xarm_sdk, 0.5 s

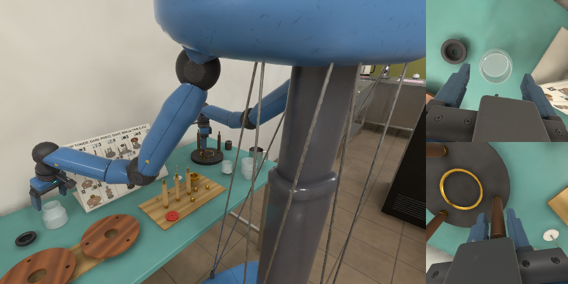R 622 11 116, 0 0 -100, -98 20 0, 32. L 367 713 124, 24 24 -94, 70 -71 0, 82. Base. Camera -473 399 662, 84 -35 -41, -37 -93 1
right.set_servo_cartesian([621.7, 11.0, 116.5, 179.9, 0.0, -101.8])
right.set_gripper_position(285)
left.set_servo_cartesian([367.2, 713.2, 124.1, 180.0, -20.0, 44.4])
left.set_gripper_position(745)
base.move(0.0, 0.0, 0.0)

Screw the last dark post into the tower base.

right.set_servo_cartesian([622.3, 10.6, 115.5, 179.8, 0.0, -85.7])
right.set_gripper_position(262)
left.set_servo_cartesian([367.8, 713.2, 124.0, 180.0, -20.0, 44.4])
